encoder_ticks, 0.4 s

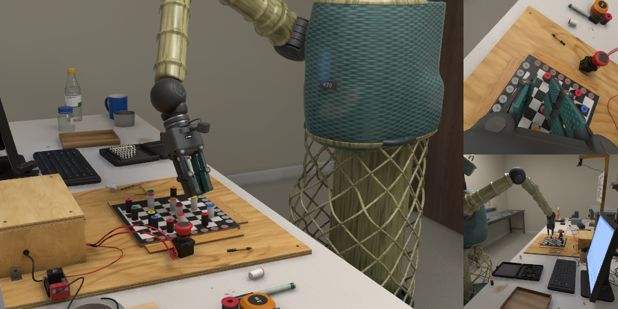R joints 122 8 27 90 3 -28 102, 823 45 89, 7 49 -87, 99 -14 0, 25. Torso joints 631. Camera 1755 967 562, -72 -63 -29, -66 75 1
3440,2144,2359,3078,2082,1731,3208,25,631

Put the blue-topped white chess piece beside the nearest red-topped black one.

3445,2123,2366,3107,2094,1766,3219,25,631
